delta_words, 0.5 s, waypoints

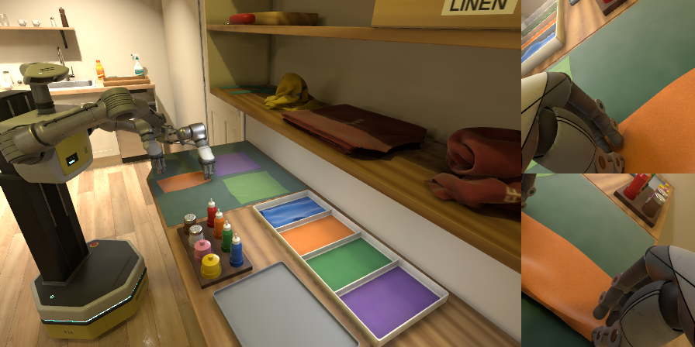R -481 638 1248, 0 100 0, 56 0 -83, 6, tips 17 39 134, 25 62 135, 7 62 136, -11 43 72. L -263 682 1282, 0 100 0, -56 0 83, 6, tips 17 -39 134, 26 -62 135, 7 -62 136, -11 -44 71. Base. Camera 699, 1 46 89, 100 -2 0

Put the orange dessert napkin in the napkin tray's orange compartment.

R right 0t500500500i500500500m500500499r500500500 L left 9 up 24 away 12 tipaway 0 close 1t500500500i499500500m499500500r500500500
